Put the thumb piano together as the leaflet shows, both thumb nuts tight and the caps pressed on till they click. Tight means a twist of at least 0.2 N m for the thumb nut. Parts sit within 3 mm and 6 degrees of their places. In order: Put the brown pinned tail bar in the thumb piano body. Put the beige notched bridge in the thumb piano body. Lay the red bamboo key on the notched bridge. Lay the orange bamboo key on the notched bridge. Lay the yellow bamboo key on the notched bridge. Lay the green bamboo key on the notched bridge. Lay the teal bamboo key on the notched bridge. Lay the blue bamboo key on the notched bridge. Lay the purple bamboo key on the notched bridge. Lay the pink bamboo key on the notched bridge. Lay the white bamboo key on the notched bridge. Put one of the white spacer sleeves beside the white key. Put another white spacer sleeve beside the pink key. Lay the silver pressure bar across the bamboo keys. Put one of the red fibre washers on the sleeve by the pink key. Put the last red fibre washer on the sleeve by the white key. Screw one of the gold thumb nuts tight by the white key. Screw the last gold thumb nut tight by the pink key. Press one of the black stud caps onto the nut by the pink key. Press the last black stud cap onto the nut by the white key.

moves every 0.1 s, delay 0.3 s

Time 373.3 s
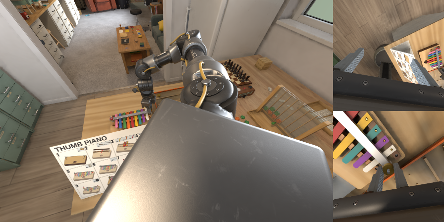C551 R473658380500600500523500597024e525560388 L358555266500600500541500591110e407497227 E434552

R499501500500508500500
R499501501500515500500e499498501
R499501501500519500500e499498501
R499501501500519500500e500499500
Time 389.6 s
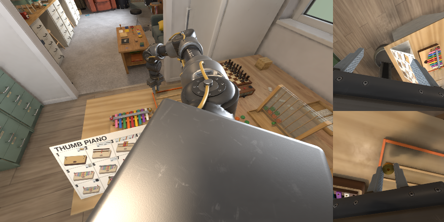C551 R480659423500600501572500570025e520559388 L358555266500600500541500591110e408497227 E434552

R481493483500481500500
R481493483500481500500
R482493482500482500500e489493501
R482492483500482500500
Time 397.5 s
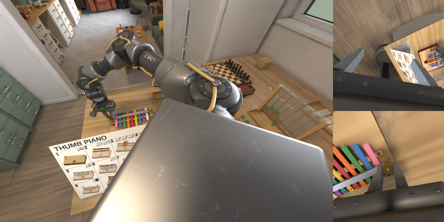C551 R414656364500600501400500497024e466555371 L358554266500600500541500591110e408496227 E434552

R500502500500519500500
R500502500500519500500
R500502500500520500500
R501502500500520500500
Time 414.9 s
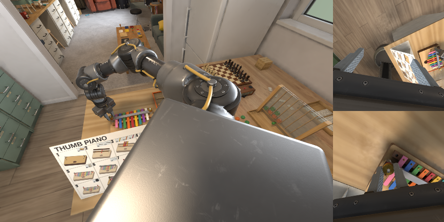C551 R414657363500600501555500583024e469562371 L358555266500600500541500591110e408497227 E434552

R501499499500520500500
R501499499500519500500
R501499499500519500500
R500499499500519500500
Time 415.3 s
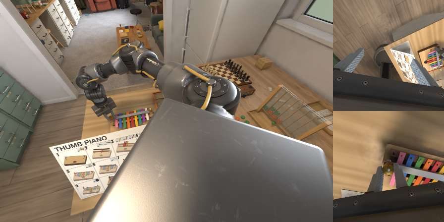C551 R414657363500600501576500565024e469564371 L358555266500600500541500591110e408497227 E434552

R500499499500519500500
R500499500500519500500e500500500
R500499500500518500500e500499500
R500499500500512500500
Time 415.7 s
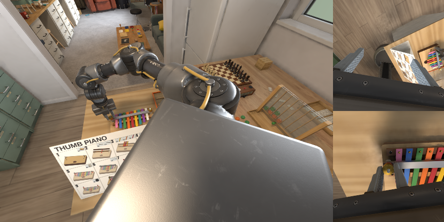C551 R414657363500600501591499541024e469565371 L358555266500600500541500591110e408497227 E434552

hold
hold
hold
R500499500500507500500
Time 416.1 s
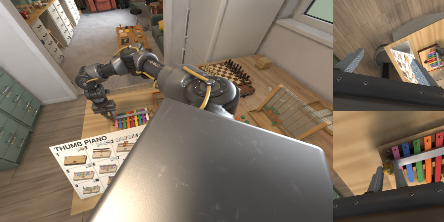C551 R414657363500600500598499518024e469566371 L358554266500600500541500591110e408496227 E434552

R500499500500515501500e501498501
R500500500500519501500e500496501
R500500500500519500500e499498500
R500500500500519500500e500501500
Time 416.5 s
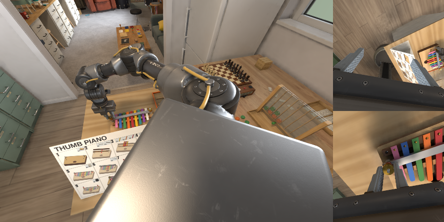C551 R414657363500600500599500511024e469566371 L358554266500600500541500591110e408497227 E434552

R500500500500519500500
R500500500500519500500
R501500500500519500500
R500500500500519500500e500499500
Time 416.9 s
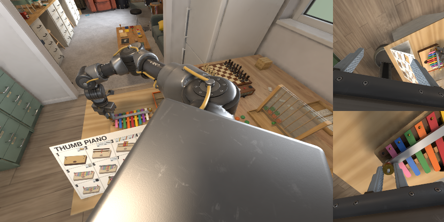C551 R414657363500600500599500483024e469565371 L358555266500600500541500591110e408497227 E434552

R500500500500519500500e499496500
R500500500500519500500e499498500
R500500500500519500500e500501500
R500500500500519500500
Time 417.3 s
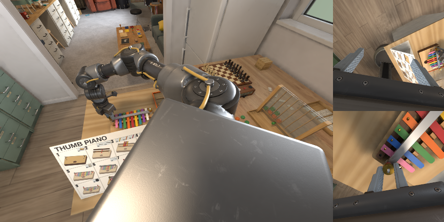C551 R414657363500600500590500457024e470566371 L358555266500600500541500591110e408497227 E434552

R500500500500519500500
R500499500500519500500e500499500
R500499500500519500500e499496500
R500499500500519500500e499497501
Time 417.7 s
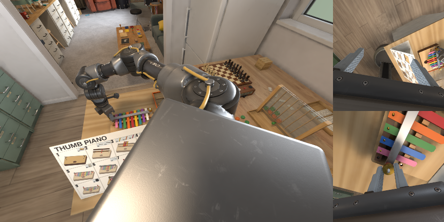C551 R414657363500600500575500434024e469566371 L358555266500600500541500591110e408497227 E434552

R500499500500519500500
R500499500500519500500
R500499500500519500500
R500499500500519500500e500498499
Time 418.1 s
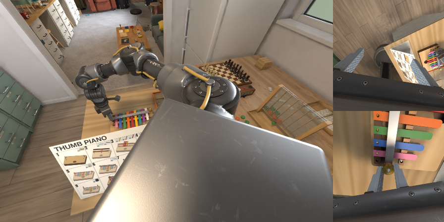C551 R414656363500600500553500415024e469565371 L358554266500600500541500591110e408496227 E434552

R500499499500519500500e499495500
R500499500500520500500e499496500
R500499499500519500500
R500499499500519500500
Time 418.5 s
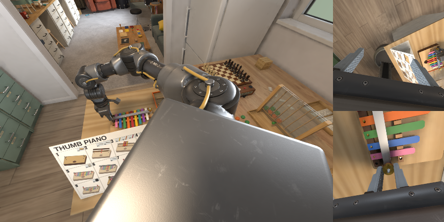C551 R414657363500600500528500404024e469566371 L358554266500600500541500591110e408497227 E434552

R500499499500519500500
R500499499500519500500e500499500
R500499499500519500500e499495500
R500499499500519500500e499497500
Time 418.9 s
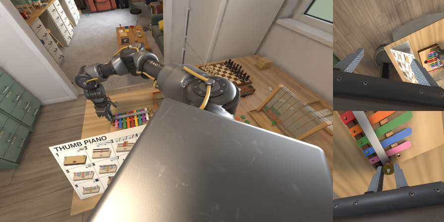C551 R414657363500600500500500400024e469566371 L358554266500600500541500591110e408496227 E434552

R500499499500518500500
R500499499500518500500
R500499499500519500500
R500499499500519500500e500498500
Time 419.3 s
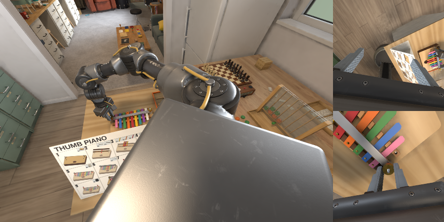C551 R414657363500600500472500404024e469565371 L358554266500600500541500591110e408496227 E434552

R500498499500519500500e499495500
R500498499500519500500e500497501
R500498500501519501500e501500501
R500498500501519501500
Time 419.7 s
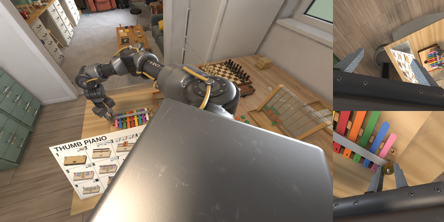C551 R414657363500600500450500413024e469566371 L358554266500600500541500591110e408497227 E434552

R500498500500518500500
R500499499500511500500
R500498499500504500500
hold
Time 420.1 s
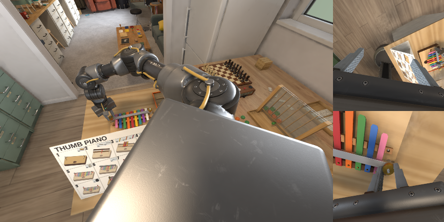C551 R414657363500600501426500433024e470566371 L358555266500600500541500591110e408497227 E434552

hold
hold
hold
R501497499
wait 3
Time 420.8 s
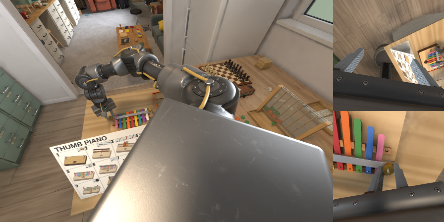C551 R414657363500600501422500438024e470567371 L358555266500600500541500591110e408497227 E434552

R500498500500500500514
R500498500500500500513
hold
hold
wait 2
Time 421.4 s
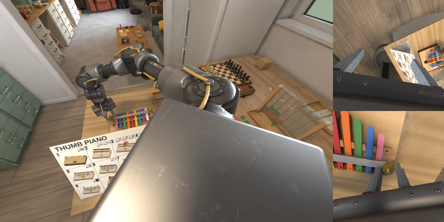C551 R414657363499600500422500438036e470567371 L358555266500600500541500591110e408497227 E434552

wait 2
R501499499500497500500
R501500499500490500500
R500500500500476500500
R500500500500460500500
R500500500500449499500
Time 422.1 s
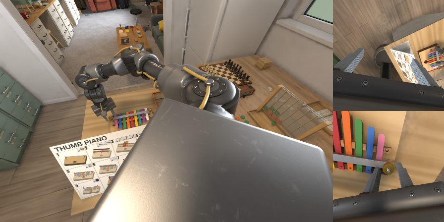C551 R414656363500600500423500437037e470566371 L358555266500600500541500591110e408497227 E434552

R500500500500445499500e495488499
R499499500500444500500e495486500
R500499499500444500500e497488500
R501499499500444500500e497490500
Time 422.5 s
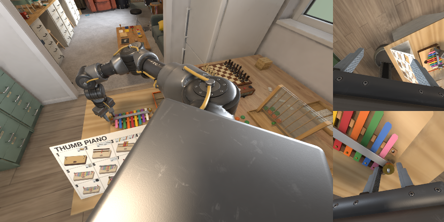C551 R414657363500600500464500407037e469565371 L358555266500600500541500591110e408497227 E434552

R500500500500444500500e497489499
R500500501500444500500e496489498
R500499500500445500500e495489498
R500499500501445500500e495489498
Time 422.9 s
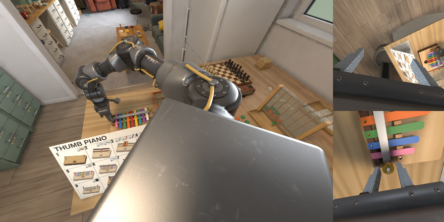C551 R414656363500600500542500409037e467559371 L358554266500600500541500591110e408496227 E434552

R500500499501445500500e495490498
R500499500500445500500e495488497
R501500500500444499500
R500500500500444500500e497494498
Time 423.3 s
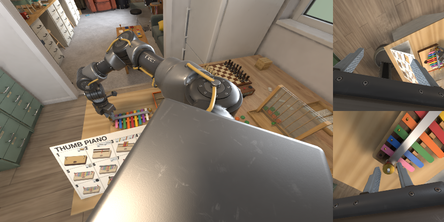C551 R414657363500600500595500469037e466555370 L358555266500600500541500591110e408497227 E434552

R500501499500444500500e500500500
R500499500500445500500e501500501
R500500500500444500500e501500500
R500500500500445500500e500500500
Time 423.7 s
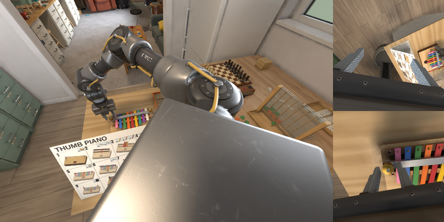C551 R414657363500600501588500547037e463551369 L358555266500600500541500591110e407497227 E434552

R500500500500444500500e500501500
R500499500500444500500e500500501
R500500500500444500500e500500500
R501500500501444500500e500502501
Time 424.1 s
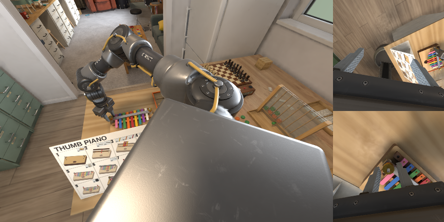C551 R414656363500600500527500596037e464551369 L358554266500600500541500591110e408497227 E434552

R500499501501445500500e499499500
R500500500500444499500e499500499
R500500499500444499500e498497498 Le502501500
R500499500500453500500
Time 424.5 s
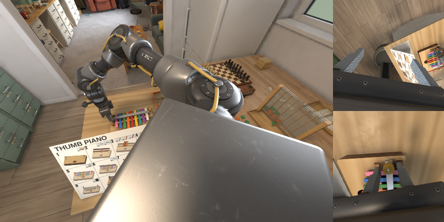C551 R414657363500600501449499586037e464551369 L358555266500600500541500591110e408497227 E434552

R500499500500468500500
R501501499500483500500
R500500500500493500500
hold
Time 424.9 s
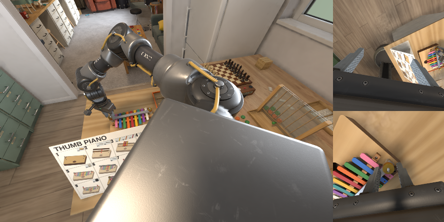C551 R414656363500600501406500533037e463549369 L358554266500600500541500591110e408496227 E434552

hold
hold
hold
hold
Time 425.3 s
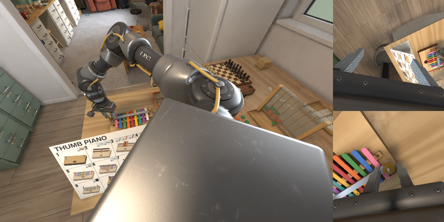C551 R414656363500600501401500511037e463548368 L358554266500600500541500591110e408496227 E434552

R500501500
hold
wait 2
R500500500
R500501500500500500496
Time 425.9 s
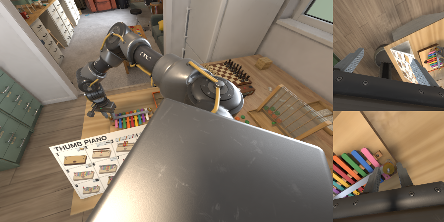C551 R414657363500600501401500511037e463549368 L358554266500600500541500591110e408496227 E434552

hold
R500501499500500500496
R500500499500500500496
hold
R500499500500500500496
R500500500500500500505
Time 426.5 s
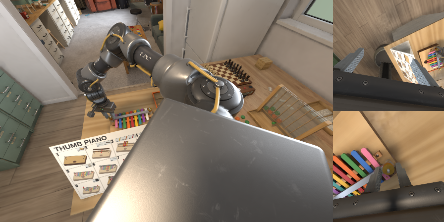C551 R414657363500600501401500511033e462549368 L358554266500600500541500591110e408496227 E434552

R500500500500500500505
hold
R500500500500500500505
hold
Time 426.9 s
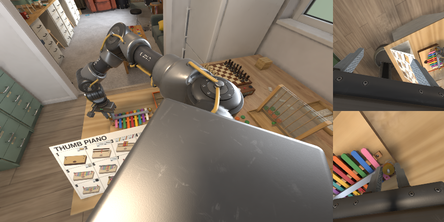C551 R414657363500600501401500511025e462549368 L358554266500600500541500591110e408496227 E434552

hold
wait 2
R500500500500508500500
R500500500500516500500
R500500500500519500500
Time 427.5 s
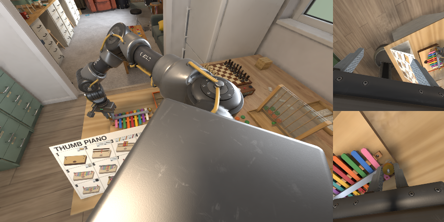C551 R414657363500600501401500511024e462549368 L358554266500600500541500591110e408496227 E434552

R500500500500519500500
R500500500500519500500
R500500500500519500500
R500500500500519500500
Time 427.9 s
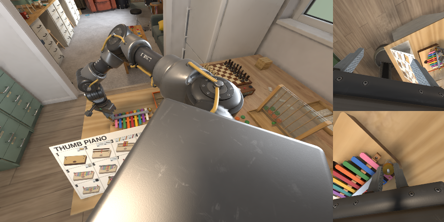C551 R414657363500600501404500529024e463550369 L358554266500600500541500591110e408496227 E434552

R500500500500519500500
R500500500500519500500
R500500500500519500500
R500500500500519501500
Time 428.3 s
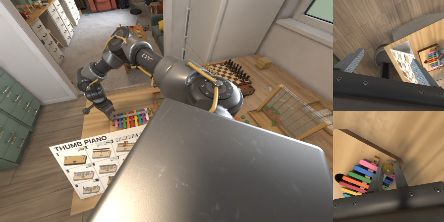C551 R414657363500600501418500557024e464552369 L358554266500600500541500591110e408496227 E434552

R500500500500518501500
R500500500500518500500
R500501500500519500500
R500501500500519500500
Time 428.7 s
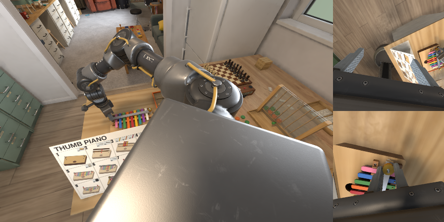C551 R414657363500600501437499577024e465554370 L358554266500600500541500591110e408496227 E434552

R500501500500519500500
R500500500500519500500
R500500500500519500500
R499500500500519500500
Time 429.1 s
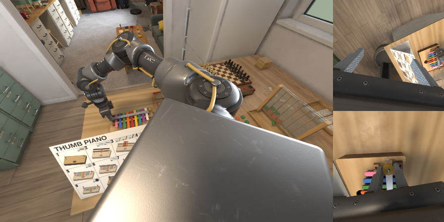C551 R414657363500600501460499592024e465555370 L358554266500600500541500591110e408496227 E434552

R499500500500519500500
R500500500500518500500
R500500500500518501500
R500500500500519501500
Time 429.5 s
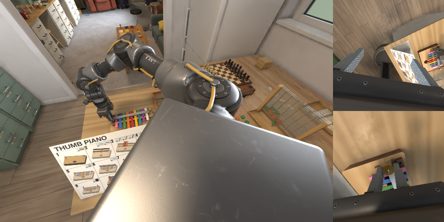C551 R414657363500600501487500599024e466557370 L358554266500600500541500591110e408496227 E434552

R500500500500519500500
R500500500500519500500
R500500500500519500500
R500500500500519500500
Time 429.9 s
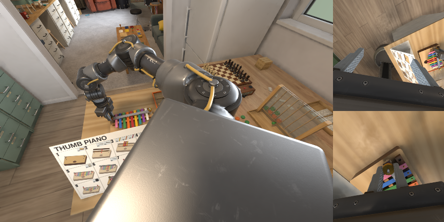C551 R414657363500600501510499599024e467559371 L358554266500600500541500591110e408496227 E434552

R500500500500519500500
R500500500500519500500
R500500500500519500500
R500500500500519500500e501500500
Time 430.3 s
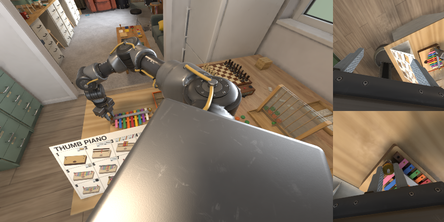C551 R414657363500600500540500592024e468561371 L358554266500600500541500591110e408496227 E434552

R501500500500519500500
R500500500500519500500
R500500500500519500500
R500500500500518500500
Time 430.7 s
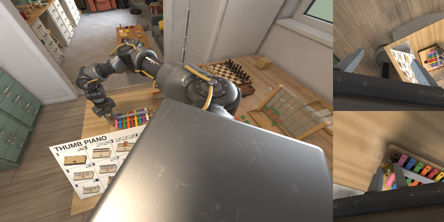C551 R414657363500600500564500577024e468562371 L358554266500600500541500591110e408496227 E434552

R500500500500519500500
R500500500500519500500
R500500500500519500500
R500500500500519500500
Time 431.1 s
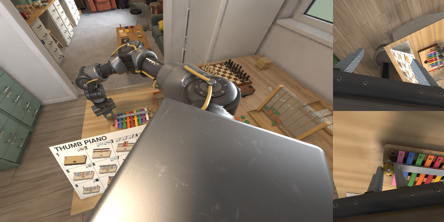C551 R414657363500600500582500557024e468563371 L358554266500600500541500591110e408496227 E434552

R500500501500519500500
R500500501500519500500
R500500501501517500500
R500500500501511500500
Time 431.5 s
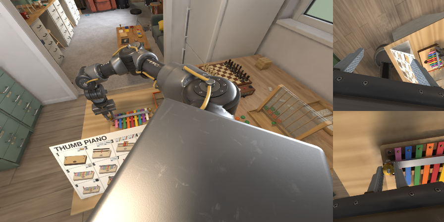C551 R414657363500600500595500532024e469565371 L358554266500600500541500591110e408496227 E434552

hold
R500500500
hold
R500500500500501500500
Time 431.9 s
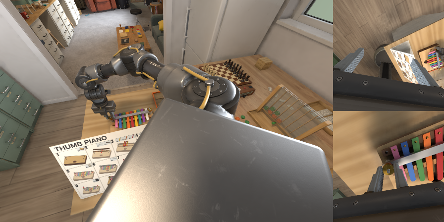C551 R414657363500600501599499512024e469566371 L358554266500600500541500591110e408496227 E434552

R500500500500507501500
R500500500500514501500
R500500500500518500500
R500500500500519500500e499497500
R501500500500519500500e499494501
